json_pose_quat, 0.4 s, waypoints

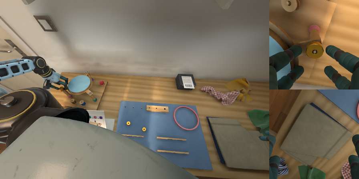R 378 -439 283, 0 0 -100, 50 87 0, 112, tips 19 -66 131, 19 66 131, -19 66 131, -19 -66 131. L 223 656 141, 7 5 -100, -57 82 0, 34, tips 19 25 131, 19 -26 131, -19 -25 131, -19 25 131. Base. Head 29 57. Camera 112 34 709, 47 26 -84, 48 -88 0
{"right": {"position": [0.378, -0.439, 0.283], "rotation": [0.001, 0.257, 0.966, 0.002], "gripper": 0.112, "thumb": [0.019, -0.066, 0.131], "index": [0.019, 0.066, 0.131], "middle": [-0.019, 0.066, 0.131], "ring": [-0.019, -0.066, 0.131]}, "left": {"position": [0.223, 0.656, 0.141], "rotation": [0.040, -0.301, 0.953, 0.015], "gripper": 0.034, "thumb": [0.019, 0.025, 0.131], "index": [0.019, -0.026, 0.131], "middle": [-0.019, -0.025, 0.131], "ring": [-0.019, 0.025, 0.131]}, "base": [0.000, 0.000, 0.000], "head": [0.500, 1.000]}

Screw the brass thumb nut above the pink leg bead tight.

{"left": {"position": [0.221, 0.658, 0.141], "rotation": [0.038, -0.375, 0.926, 0.018], "gripper": 0.037, "index": [0.019, -0.027, 0.131], "ring": [-0.019, 0.026, 0.131]}, "head": [0.499, 0.998]}
